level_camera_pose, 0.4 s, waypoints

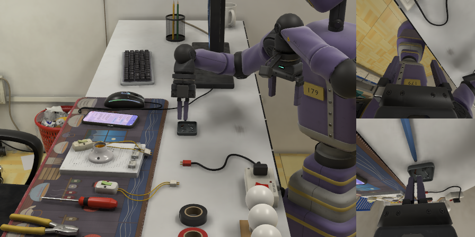R 9 747 1569, -4 92 -39, 99 0 -10, 6. L 261 591 1352, 2 100 1, -68 0 73, 68. Camera 784, 0 43 90, 100 1 0
R502687642496592461599500490006 L565648588502600501432500573068

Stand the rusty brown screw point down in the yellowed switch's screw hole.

R502689643494585448599500490008
